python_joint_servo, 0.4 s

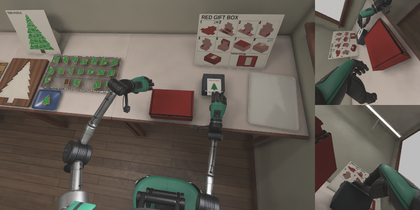R joints 22 -1 7 75 -21 21 20, 694 -242 892, 96 0 -30, 30 0 96, 0, tips 15 40 124, 20 50 126, 4 51 125, -13 46 122, -28 49 109. L joints 72 29 -48 76 62 -72 -47, 666 143 957, 36 25 -90, -34 93 13, 70, tips 15 -5 124, 21 -90 125, 4 -89 125, -12 -90 122, -28 -91 109. Torso joints 237. Base. Camera 267 -93 1764, 36 16 -92, 13 -98 -12
right.servo_j([0.391, -0.013, 0.125, 1.316, -0.368, 0.365, 0.345])
right.gripper.move(0.000)
right.move_thumb(0.015, 0.040, 0.124)
right.move_index(0.020, 0.050, 0.126)
right.move_middle(0.004, 0.051, 0.125)
right.move_ring(-0.013, 0.046, 0.122)
right.move_little(-0.028, 0.049, 0.109)
left.servo_j([1.253, 0.513, -0.844, 1.328, 1.076, -1.256, -0.813])
left.gripper.move(0.070)
left.move_thumb(0.015, -0.005, 0.124)
left.move_index(0.021, -0.090, 0.125)
left.move_middle(0.004, -0.089, 0.125)
left.move_ring(-0.012, -0.090, 0.122)
left.move_little(-0.028, -0.091, 0.109)
torso.move(0.237)
base.move(0.000, 0.000, 0.000)

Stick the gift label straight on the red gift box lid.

right.servo_j([0.371, -0.008, 0.116, 1.363, -0.367, 0.337, 0.355])
right.gripper.move(0.001)
right.move_thumb(0.017, 0.058, 0.118)
right.move_index(0.020, 0.039, 0.122)
right.move_middle(0.004, 0.046, 0.123)
right.move_ring(-0.013, 0.046, 0.121)
left.move_index(0.021, -0.089, 0.126)
